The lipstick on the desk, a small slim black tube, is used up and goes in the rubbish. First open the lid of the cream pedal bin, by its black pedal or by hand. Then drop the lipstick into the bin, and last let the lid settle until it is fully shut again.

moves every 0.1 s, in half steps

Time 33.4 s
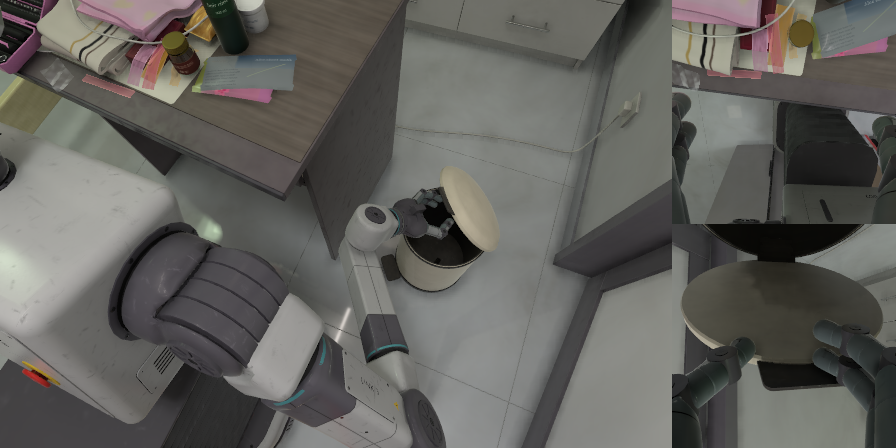C569 R544722338575554537456499590042t500470645i512529647m488529647e511662227 L395577388501600500591499460126t500575645i512426647m488426647e312561380

R470526492503500492500
R474526492504500493500
R472528491504500493500e486514507
R474528492502500494500
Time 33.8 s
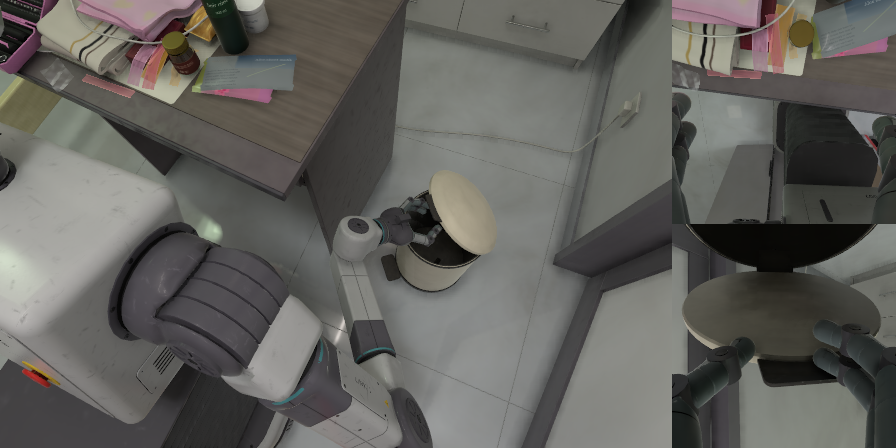C569 R538728337578550538456500590042t500470645i512529647m488529647e507665227 L395578389501600500591499460126t500575645i512426647m488426647e312561380

R476530493502500494500
R477530492504500493500
R477530492504500493500m500499500
R478530493502500494500
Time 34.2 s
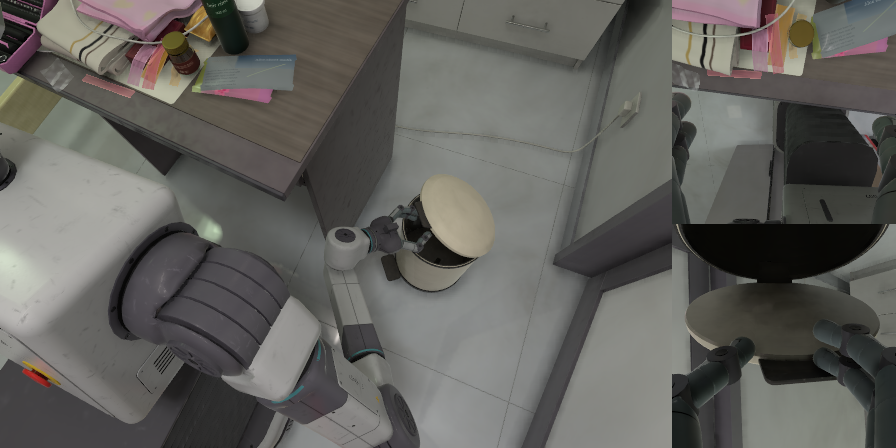C569 R533735335580545539456500590042t500470645i512529647m488529647e502669228 L395577389501600500591499460126t500575645i512426647m488426647e312562380

R482530495502500494500
R480532494503500495500
R482532495502500497500
R482534495501500498500
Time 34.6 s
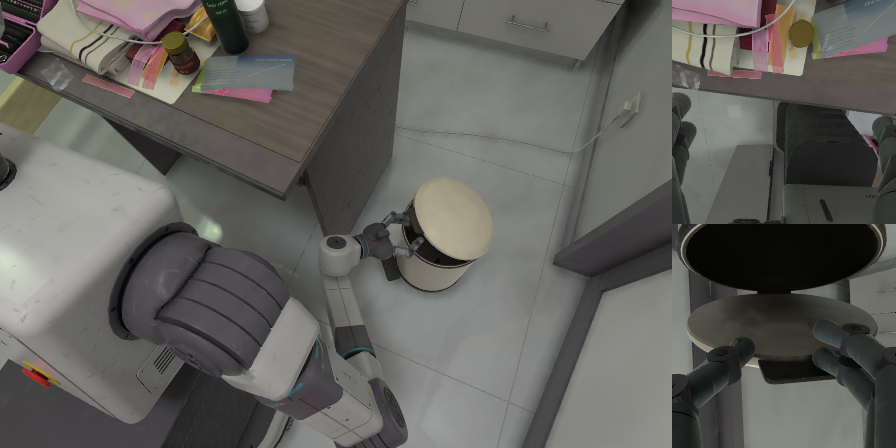C569 R530743334582542540456500590042t500470645i512529647m488529647e498672230 L395577389501600500591499460126t500575645i512426647m488426647e312561380

R482532495
R483532496
R484534494
R486534496m500500499
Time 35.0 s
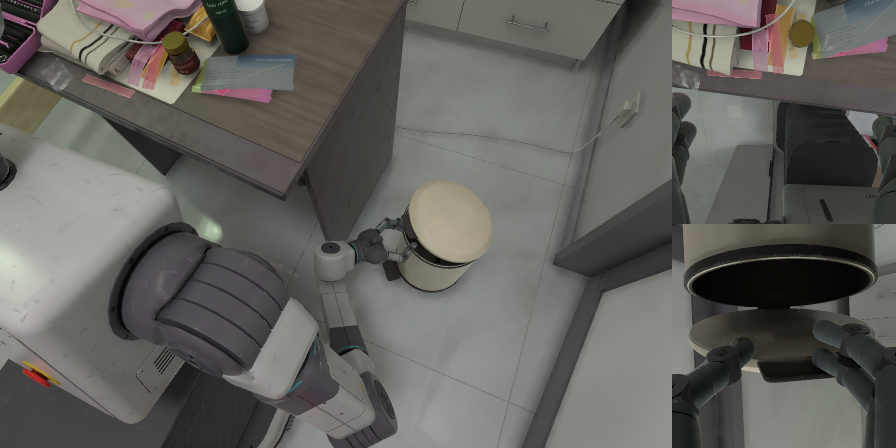C569 R526750334582541540456500590042t500470645i512529647m488529647e495674233 L395577389501600500591499460126t500575645i512426647m488426647e312561380

R489534495
R488534497
R489532498
R492530497
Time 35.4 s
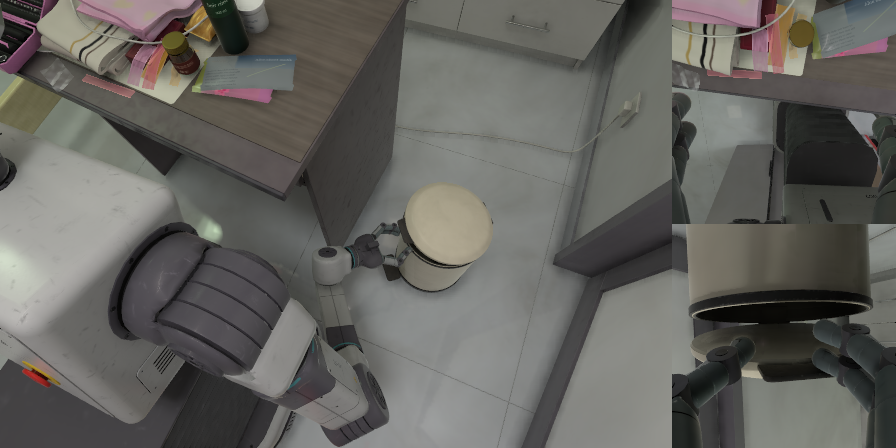C569 R524758333582541540456500590042t500470645i512529647m488528646e492677236 L395577389501600500591499460126t500575645i512426647m488426647e312562380

R492528497
R494526498m500501501
R494522498
R495520497
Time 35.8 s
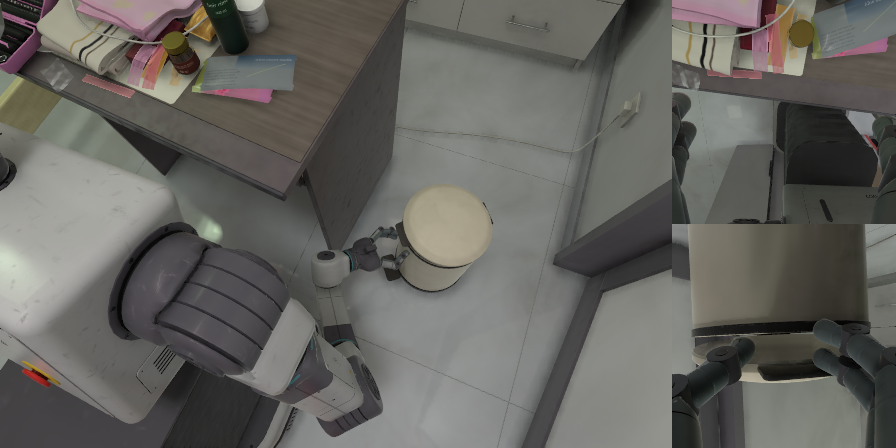C569 R523764333582541540456500590042t500470645i512529647m488529647e490678239 L395577389501600500591499460126t500575645i512426647m488426647e312562380

R497516498
R498514499
R498510499
R498508499m500499500
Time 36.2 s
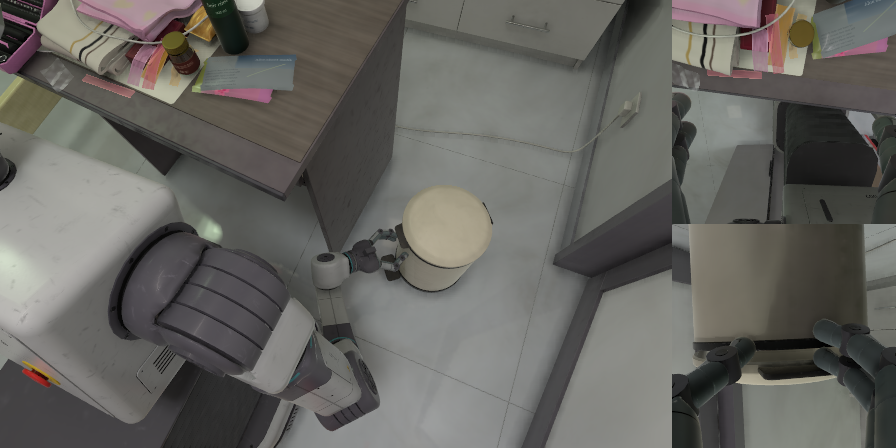C569 R522768332582541540456500590042t500470645i512529647m488530647e488679241 L395577389501600500591499460126t500575645i512426647m488426647e312562380

R498506499
R498508499
R499510497
R499514497
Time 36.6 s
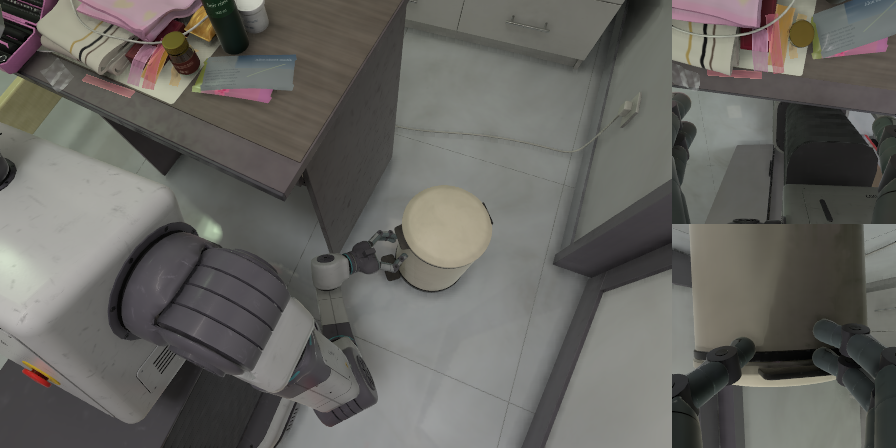C569 R522770332582542540456500590042t500470645i512529647m488529647e488680243 L395577389501600500591499460126t500575645i512426647m488426647e312562380

R498518499
R496518499
R491514499
R485508497
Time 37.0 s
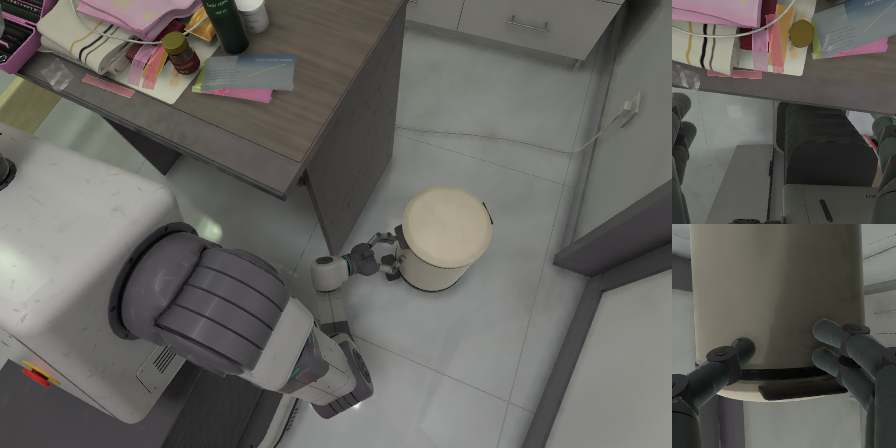C569 R521774332582541540456500590042t500470645i512529647m488529647e486681245 L395578389501600500591499460126t500575645i512426647m488426647e312562380

R479504498
R475500498
R473498497
R474496492
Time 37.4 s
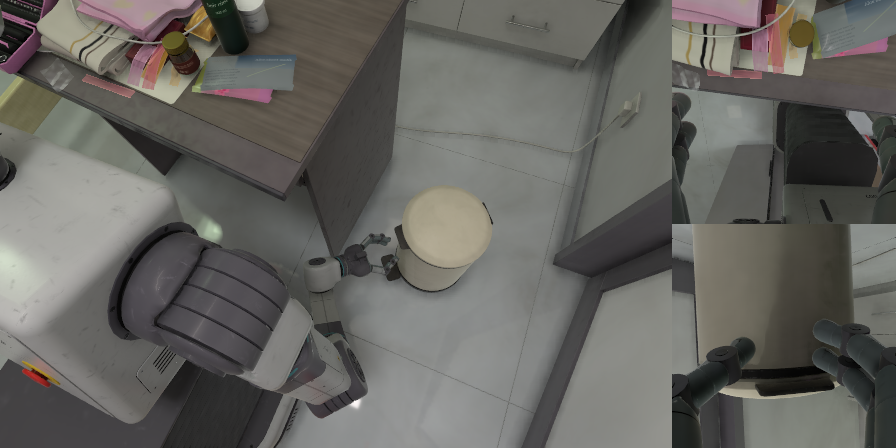C569 R516775332582542540456500590042t500470645i512529647m488529647e483682246 L395577389501600500591499460126t500575645i512426647m488426647e312562380

R477498492
R480498494
R486498496
R489498495
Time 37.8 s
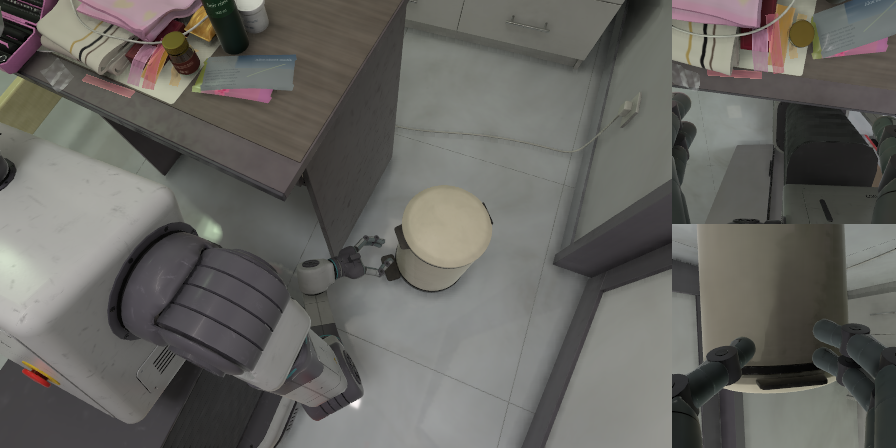C569 R512775330582542540456500590042t500470645i512529647m488529647e482682245 L395577389501600500591499460126t500575645i512426647m488426647e312562380

R492498497
hold
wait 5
R503498499
hold
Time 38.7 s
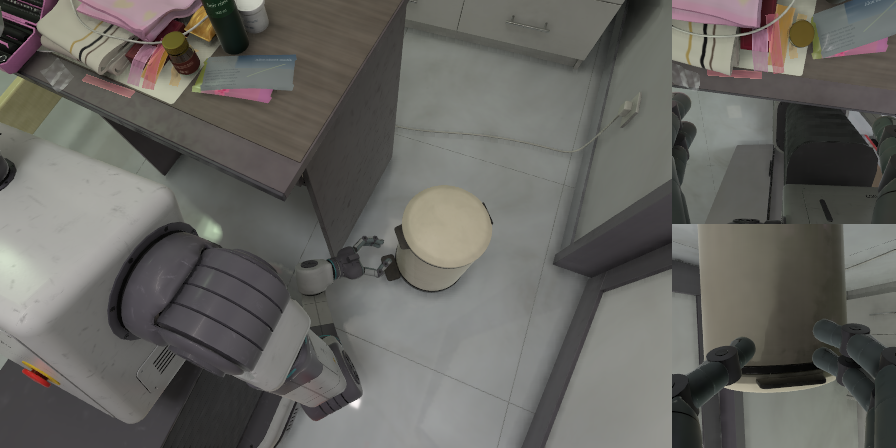C569 R511775330582542540456500590042t500470645i512529647m488529647e481682245 L395577389501600500591499460126t500575645i512426647m488426647e312562380

hold
hold
R498488499t500494500i500505500m500506500
R498478499t500489500i500511500m500511500
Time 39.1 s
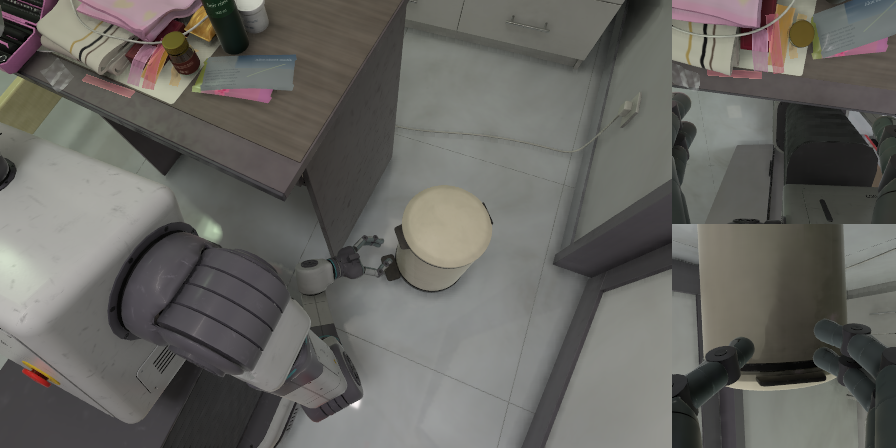C569 R511774330582542540456500590046t500468645i512531647m488531647e481682244 L395578389501600500591499460126t500575645i512426647m488426647e312562380

R498468496t500484500i500516500m500516500e517490482
R499460494499498502500t500482500i500518500m500518500
R501450496t500481500i500519500m500519500
R499442494500498500500t500481500i500519500m500519500
